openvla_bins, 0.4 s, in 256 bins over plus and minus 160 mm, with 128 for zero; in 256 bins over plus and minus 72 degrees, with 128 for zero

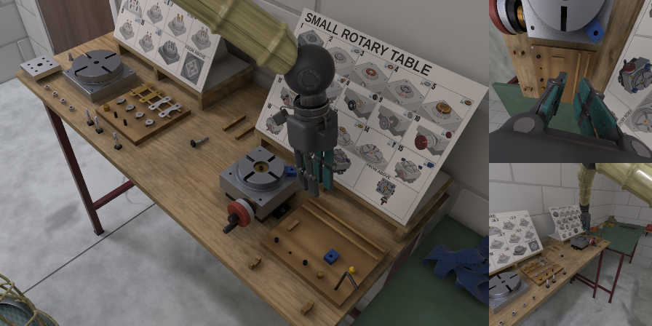R 141 34 880, 14 83 54, 83 -39 39, 24. Base. Camera 1650, 0 -70 -71

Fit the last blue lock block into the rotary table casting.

132 144 118 128 149 149 54 128 128 128
